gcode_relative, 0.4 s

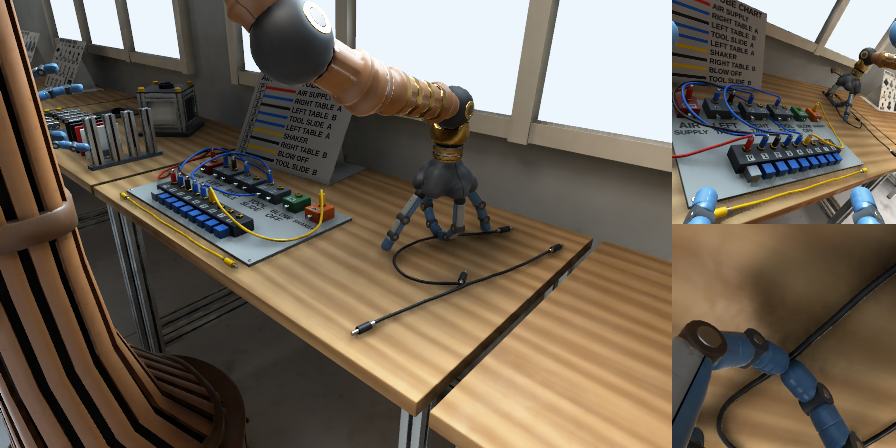R 588 -500 21, 0 0 -100, -39 -92 0, 0, tips 0 -8 165, 121 0 174, 1 9 166, -129 0 171. L 123 296 245, 84 -55 1, -19 -26 95, 195, tips 0 110 179, 110 0 179, 0 -109 179, -109 0 179. Camera -220 -1006 505, 63 64 -44, 72 -70 0

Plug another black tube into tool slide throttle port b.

T1 G91 G1 X-7.9 Y28.5 Z0.3 A0.1 B0.0 C-2.8 S0.0
T2 G91 G1 X0.1 Y-0.3 Z0.1
